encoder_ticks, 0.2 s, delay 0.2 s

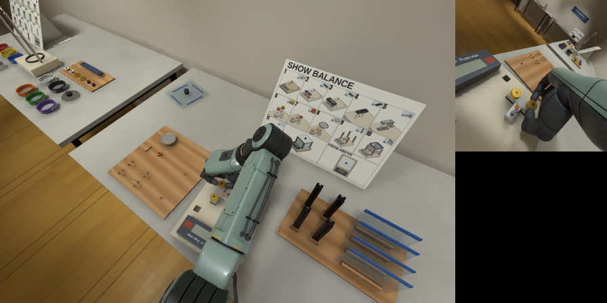R joints -27 31 74 38 -106 -87, 516 354 58, 0 0 -100, -56 83 0, 9, tips 22 36 129, 24 74 131, 8 53 78, -13 50 69. Torso joints 597. Base. Camera 347 68 661, 34 50 -79, 80 -60 -3
1744,2405,2884,2485,840,1064,9,22,36,129,24,74,131,8,53,78,-13,50,69,597,0,0,2048

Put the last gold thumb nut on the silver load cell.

1742,2405,2879,2484,845,1061,5,22,38,128,24,71,129,8,53,78,-13,50,70,597,0,0,2048
